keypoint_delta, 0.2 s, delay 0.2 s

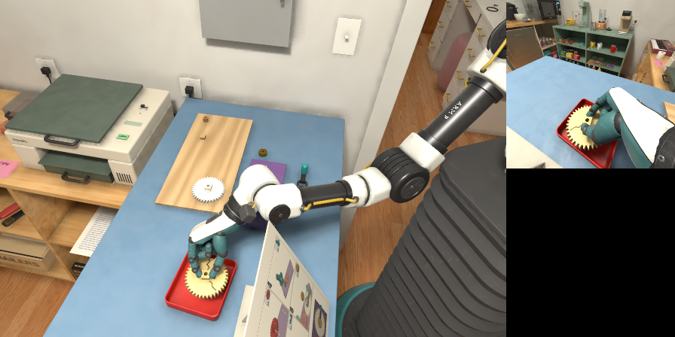R -89 704 379, -4 84 -54, -100 -1 6, 5, tips 18 33 124, 17 61 125, 7 45 62, -10 43 56, -22 42 51. Base. Camera 783, 1 71 70, 100 -2 0

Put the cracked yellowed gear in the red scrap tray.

R497509503495500501504500500t502515495i501485495m500500501r500500500l500500500 B500500500
